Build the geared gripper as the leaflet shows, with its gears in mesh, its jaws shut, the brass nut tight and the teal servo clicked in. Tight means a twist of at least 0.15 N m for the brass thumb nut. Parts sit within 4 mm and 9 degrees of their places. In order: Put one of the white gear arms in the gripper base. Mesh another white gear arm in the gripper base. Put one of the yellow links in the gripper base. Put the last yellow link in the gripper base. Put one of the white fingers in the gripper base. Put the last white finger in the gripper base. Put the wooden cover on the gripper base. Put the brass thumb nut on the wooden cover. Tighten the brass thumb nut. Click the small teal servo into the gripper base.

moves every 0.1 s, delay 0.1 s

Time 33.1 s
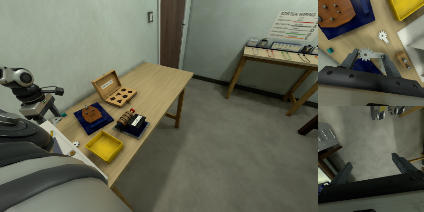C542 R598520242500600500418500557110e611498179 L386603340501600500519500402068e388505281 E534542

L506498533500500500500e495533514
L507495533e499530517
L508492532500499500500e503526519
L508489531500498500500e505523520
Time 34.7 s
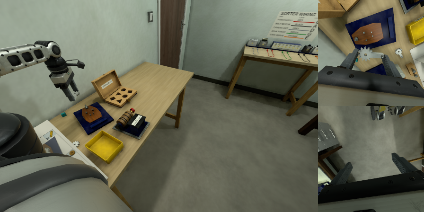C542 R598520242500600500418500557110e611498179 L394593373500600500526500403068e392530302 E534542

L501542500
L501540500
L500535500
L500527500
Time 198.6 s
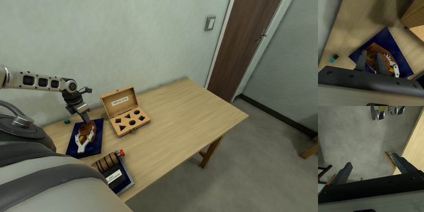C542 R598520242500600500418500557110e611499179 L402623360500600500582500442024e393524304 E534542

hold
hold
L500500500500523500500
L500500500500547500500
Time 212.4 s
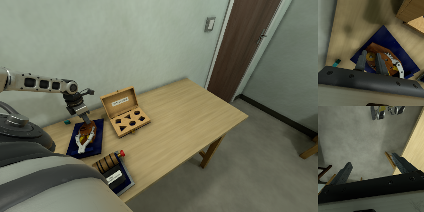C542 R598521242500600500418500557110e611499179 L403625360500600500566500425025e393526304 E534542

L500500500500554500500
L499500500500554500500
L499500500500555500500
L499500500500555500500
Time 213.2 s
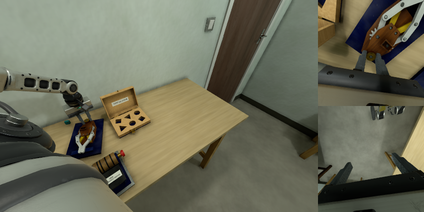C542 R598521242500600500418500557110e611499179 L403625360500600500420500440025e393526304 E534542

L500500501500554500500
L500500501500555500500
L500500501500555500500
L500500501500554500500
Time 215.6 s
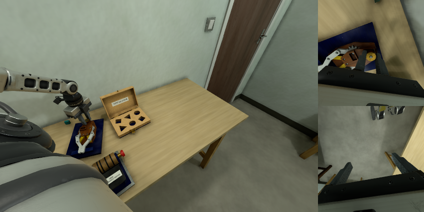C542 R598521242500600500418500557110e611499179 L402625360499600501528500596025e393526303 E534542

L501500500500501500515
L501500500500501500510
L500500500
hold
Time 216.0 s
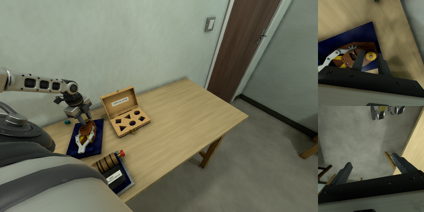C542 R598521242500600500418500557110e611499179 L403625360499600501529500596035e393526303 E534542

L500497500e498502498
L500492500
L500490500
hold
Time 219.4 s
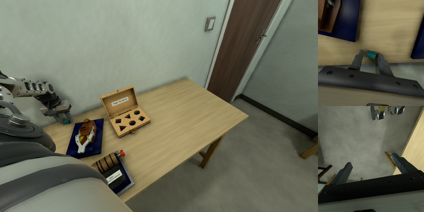C542 R598521242500600500418500557110e611499179 L370631365500600500404500472040e398539309 E534542

hold
hold
hold
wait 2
L500493500
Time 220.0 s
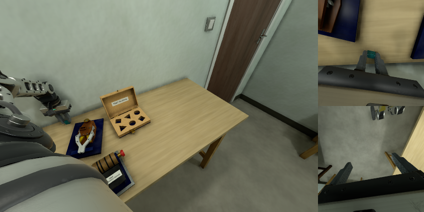C542 R598521242500600500418500557110e611499179 L370631365500600500404500472022e398539309 E534542

L500484500
L500475500
L500469500
L500468500
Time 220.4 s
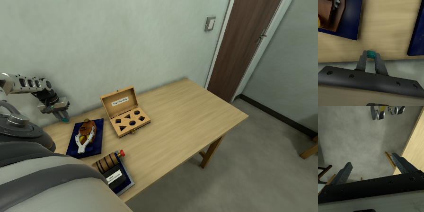C542 R598521242500600500418500557110e611499179 L370625364500600500404500472022e396534307 E534542

L501472500
L500484500
hold
hold
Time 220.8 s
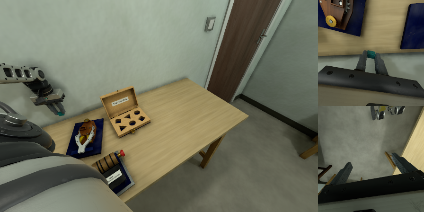C542 R598521242500600500418500557110e611499179 L370613365500600500404500472022e393527304 E534542

hold
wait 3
L501501500
hold
hold
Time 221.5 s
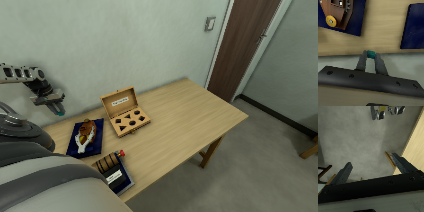C542 R598521242500600500418500557110e611499179 L370614365500600500404500472022e393527304 E534542

hold
L508491496
L518484491500501500500
L532486484e492475481
L544494478
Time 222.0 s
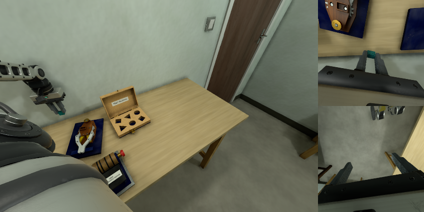C542 R598521242500600500418500557110e611499179 L374610363499600500404499472022e392522301 E534542

L550500474
L550504474499501499500
L542512478
L531519484
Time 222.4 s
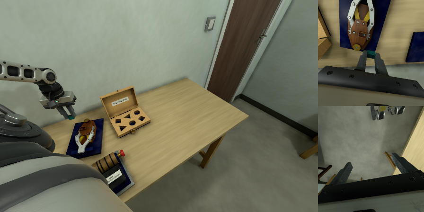C542 R598521242500600500418500557110e611499179 L394609352499600500404499473022e390512294 E534542

L517521492
L506520497
L500512499
L499504500
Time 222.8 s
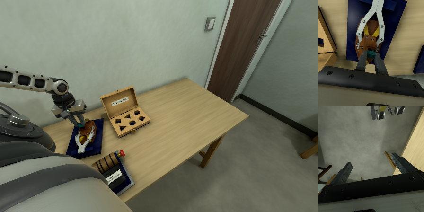C542 R598521242500600500418500557110e611499179 L403618348500600499404500473022e391514296 E534542

hold
hold
L501501500500501500500
L501503500
L501503500
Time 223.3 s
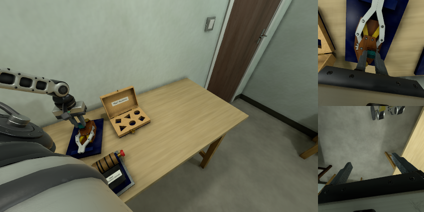C542 R598521242500600500418500557110e611499179 L403619348500600499403500474022e391515297 E534542

L500503500
L499502500
L499502500
hold
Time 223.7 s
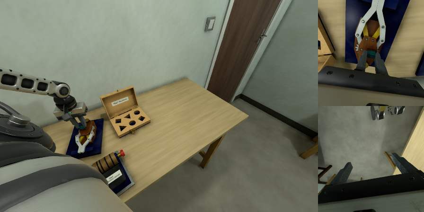C542 R598521242500600500418500557110e611499179 L403620348500600499403500474022e391515297 E534542

hold
hold
L500502500
L500504500
L500504500
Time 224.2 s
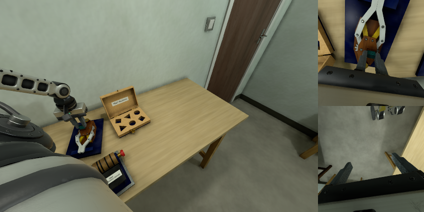C542 R598521242500600500418500557110e611499179 L403621348500600499403500474022e391516297 E534542

L500504500
L500504500
L500505500
hold
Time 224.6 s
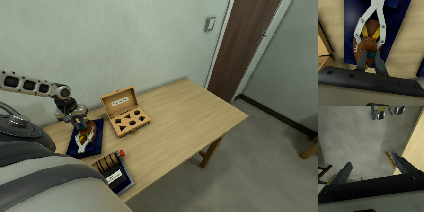C542 R598521242500600500418500557110e611499179 L403622348500600500403500474022e391517298 E534542

hold
hold
L500502500
L500501500500500500515
L501500500500500500508
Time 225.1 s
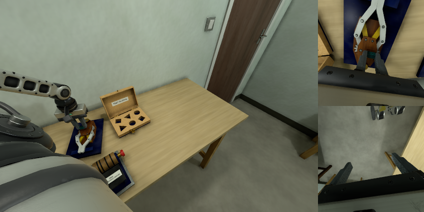C541 R598521242500600500418500557110e611499179 L403622348500600500403500474022e391517298 E534542

hold
hold
hold
hold
L500488500
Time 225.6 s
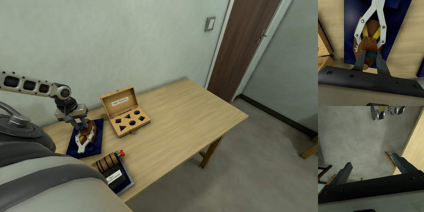C542 R598521242500600500418500557110e611499179 L403622348500600500403500474030e391516298 E534542

L500476500
L499466500
L499462499500500500510
L500462499
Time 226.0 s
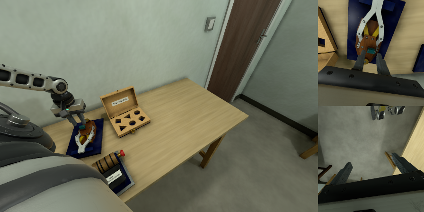C542 R598521242500600500418500557110e611499179 L403613348500600500403500474030e391511294 E534542

L500468500
L500481500
hold
hold
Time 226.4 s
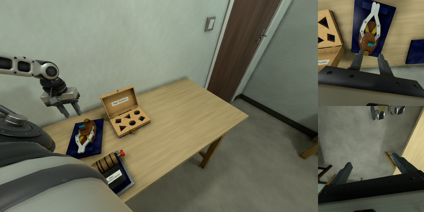C542 R598521242500600500418500557110e611499179 L403600348500600500403500474040e390505289 E534542

hold
hold
hold
hold
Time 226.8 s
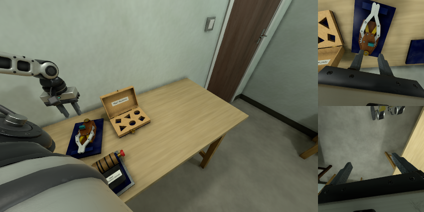C542 R598521242500600500418500557110e611499179 L403600348500600500403500474040e391505289 E534542

hold
hold
hold
hold
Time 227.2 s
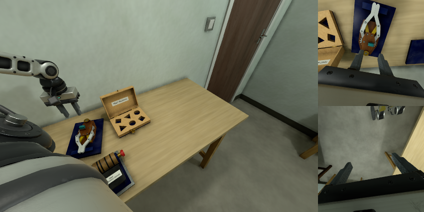C542 R598521242500600500418500557110e611499179 L403600348500600500403500474040e391505289 E534542

done
